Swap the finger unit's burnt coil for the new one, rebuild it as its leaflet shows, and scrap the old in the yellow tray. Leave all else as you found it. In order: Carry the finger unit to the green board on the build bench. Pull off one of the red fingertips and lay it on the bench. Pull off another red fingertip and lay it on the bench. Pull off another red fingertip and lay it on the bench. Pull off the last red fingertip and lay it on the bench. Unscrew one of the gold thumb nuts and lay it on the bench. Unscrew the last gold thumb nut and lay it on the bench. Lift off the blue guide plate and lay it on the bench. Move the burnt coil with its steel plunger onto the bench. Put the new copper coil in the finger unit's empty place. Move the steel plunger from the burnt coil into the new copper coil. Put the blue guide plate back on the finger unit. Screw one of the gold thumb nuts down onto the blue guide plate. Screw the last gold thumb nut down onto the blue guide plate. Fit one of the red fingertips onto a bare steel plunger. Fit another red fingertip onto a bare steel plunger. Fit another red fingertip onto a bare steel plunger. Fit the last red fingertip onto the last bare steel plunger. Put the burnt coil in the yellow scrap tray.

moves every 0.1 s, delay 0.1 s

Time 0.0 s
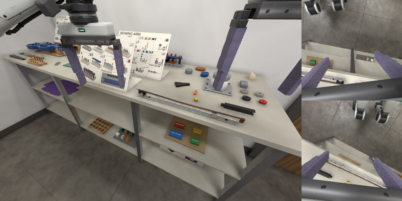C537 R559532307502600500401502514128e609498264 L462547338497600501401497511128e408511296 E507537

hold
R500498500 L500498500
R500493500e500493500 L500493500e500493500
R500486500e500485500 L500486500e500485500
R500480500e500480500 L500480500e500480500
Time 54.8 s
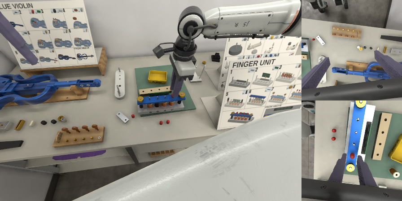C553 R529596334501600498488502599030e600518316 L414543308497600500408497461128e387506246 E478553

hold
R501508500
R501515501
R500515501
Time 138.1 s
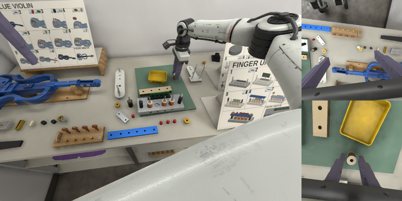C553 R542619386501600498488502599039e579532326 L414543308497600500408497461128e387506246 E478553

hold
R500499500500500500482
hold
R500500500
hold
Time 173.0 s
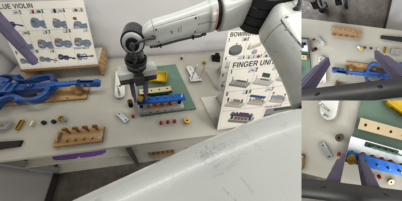C553 R490603329499600499594502534036e563516327 L414543308497600500408497461128e387506246 E478553

R500500500500445501500e502501500
R500500500500446501500
R500500500500446500500
R500500500500445500500
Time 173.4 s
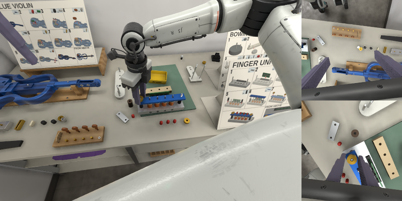C553 R491603329500600498538502592036e564517327 L414543308497600500408497461128e387506246 E478553

R500500500500445500500
R500500500500446500500
R500500500500446500500
R500500501500445500500e501500500
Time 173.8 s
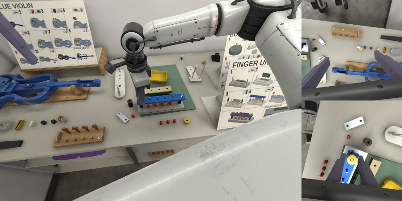C553 R493603330501600498458502591036e564520327 L414543308497600500408497461128e387506246 E478553

R500500500500445500500
R500500500500446500500
R500500500500446500500
R500500500500445500500
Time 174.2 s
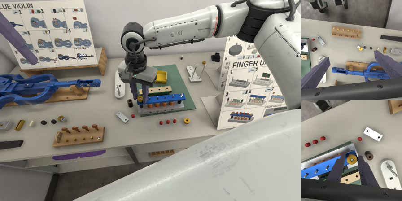C553 R493603332502600500405502530036e565521328 L414543308497600500408497461128e387506246 E478553

R500500500500445500500
R500500500500446500500e500500500
R500500500500446500500
R500500500501445500500
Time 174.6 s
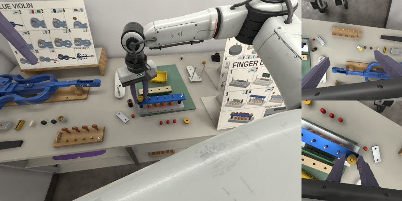C553 R491603333501600501413501450036e565523328 L414543308497600500408497461128e387506246 E478553

R500500500501449500488
R500500500500469500500
R500501500500489499500
hold
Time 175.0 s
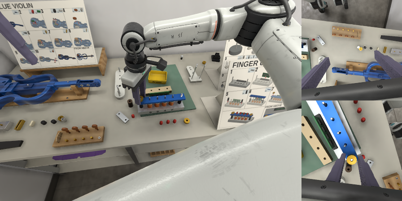C553 R490603333500600502456502410036e565524328 L414543308497600500408497461128e387506246 E478553

R500500500500500500500
hold
R500500500500504500500
R500500500500523500496
